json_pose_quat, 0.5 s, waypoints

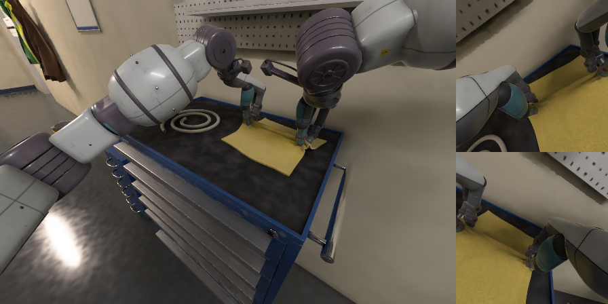R 638 -283 1009, 8 -1 -100, 59 -80 6, 0, tips 22 42 154, 31 61 154, 6 60 154. L 786 -169 1006, 0 -7 -100, -59 80 -6, 0, tips 21 -44 154, 30 -63 155, 6 -62 154. Camera 265 -13 1246, 81 -12 -58, -14 -99 0
{"right": {"position": [0.638, -0.283, 1.009], "rotation": [0.019, 0.949, 0.313, 0.036], "gripper": 0.000, "thumb": [0.022, 0.042, 0.154], "index": [0.031, 0.061, 0.154], "middle": [0.006, 0.060, 0.154]}, "left": {"position": [0.786, -0.169, 1.006], "rotation": [0.014, 0.312, -0.949, 0.035], "gripper": 0.000, "thumb": [0.021, -0.044, 0.154], "index": [0.030, -0.063, 0.155], "middle": [0.006, -0.062, 0.154]}}

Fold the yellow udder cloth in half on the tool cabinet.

{"right": {"position": [0.640, -0.286, 1.034], "rotation": [0.038, 0.947, 0.317, 0.041], "thumb": [0.024, 0.072, 0.143], "index": [0.028, 0.043, 0.146], "middle": [0.007, 0.053, 0.150]}, "left": {"position": [0.788, -0.172, 1.032], "rotation": [0.008, 0.312, -0.949, 0.056], "thumb": [0.025, -0.074, 0.142], "index": [0.028, -0.043, 0.147], "middle": [0.007, -0.055, 0.150]}}
